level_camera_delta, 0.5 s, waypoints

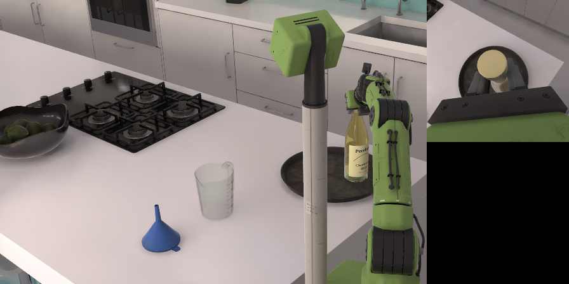R 380 880 1906, -3 64 77, 100 0 3, 33. Camera 1150, -3 45 89, 100 8 0

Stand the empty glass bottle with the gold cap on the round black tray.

R501521500500500500467
